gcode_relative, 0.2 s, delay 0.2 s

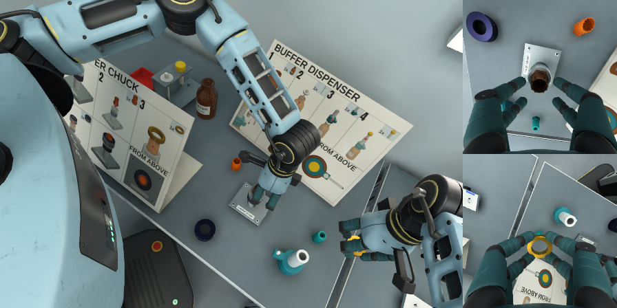R 524 -222 201, 0 0 -100, -83 56 0, 14, tips 19 -15 129, 19 15 129, -19 15 130, -19 -16 129. L 451 -25 110, 0 0 -100, 76 65 0, 41, tips 18 28 131, 19 -29 131, -19 -29 131, -19 29 131. Base. Camera 195 -188 695, 32 43 -85, 89 -43 12

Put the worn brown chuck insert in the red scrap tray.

T1 G91 G1 X0.0 Y0.0 Z0.0 A0.0 B0.0 C0.0 S0.0
T2 G91 G1 X0.2 Y-0.8 Z0.4 A0.0 B0.0 C0.0 S22.5
T2 M100 (thumb) 0.0 0.5 -1.0
T2 M100 (index) 0.0 1.1 -1.5
T2 M100 (middle) 0.0 1.7 -1.5
T2 M100 (ring) 0.0 -1.5 -1.5
